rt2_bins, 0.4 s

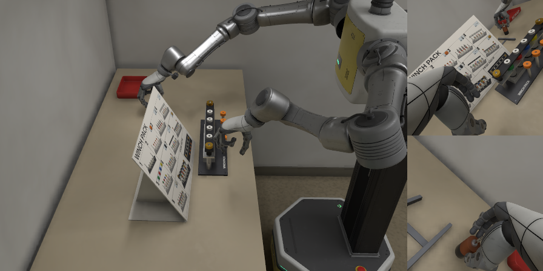R 855 -211 65, -1 0 -100, 98 18 -1, 37, tips 14 24 134, 25 77 135, 7 77 135, -11 44 71. L 518 267 194, 0 0 -100, -94 34 0, 44, tips 14 -21 134, 26 -81 135, 7 -81 136, -11 -44 71. Base. Camera 582 1278 988, 3 -80 -59, -100 -3 0

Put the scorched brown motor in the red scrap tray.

0 128 128 124 128 128 128 193 128 131 128 128 125 128 128 123 128 128 128 128 128 128 128 128 128 128 149 128 128 128 128 128 128 128 128 128 128 128 128 128 128 128
